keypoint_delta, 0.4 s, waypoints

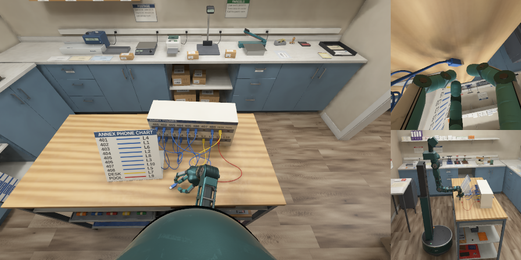R -84 781 300, -74 67 -6, -42 -54 -73, 19, tips 0 -8 152, 25 14 152, -14 8 153. Base. Head 0 50. Camera 828, 0 77 64, 100 0 0

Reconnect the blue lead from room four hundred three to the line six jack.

R484494527500501464514501458t500500500i500500500m500500500 B500500500
